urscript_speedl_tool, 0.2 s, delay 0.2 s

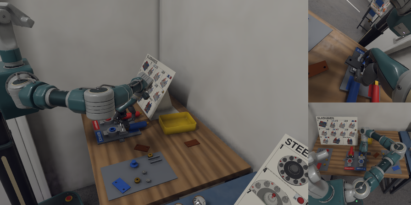R -144 570 888, 1 100 -1, -95 1 -30, 12, tips 18 28 107, 18 65 108, 6 45 63, -10 42 56, -22 42 51. Base. Camera 1530, 0 46 89, 100 1 0

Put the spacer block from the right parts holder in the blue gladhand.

speedl(in_tool([-0.047, 0.015, 0.052, 0.03, -0.01, -0.10]), a=5)
rq_move(255)
set_thumb([0.000, 0.000, 0.000])
set_index([0.000, 0.000, 0.000])
set_middle([0.000, 0.000, 0.000])
set_ring([0.000, 0.000, 0.000])
set_little([0.000, 0.000, 0.000])
set_base([0.000, 0.000, 0.00])
